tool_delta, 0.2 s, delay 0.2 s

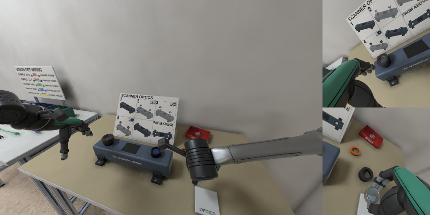R 123 375 249, 1 100 0, 58 0 82, 30, tips 15 24 124, 24 70 125, 6 67 125, -10 42 57, -22 41 52. L -315 282 316, 0 100 0, -10 0 -100, 96, tips 15 12 123, 21 -106 124, 4 -106 125, -13 -107 122, -28 -104 102. Base. Camera 475, -1 40 92, 100 1 0

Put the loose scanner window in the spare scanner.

R566505468500500463485t502521494i498489497m500489496r500501499l500500500 L500500500 B500500500
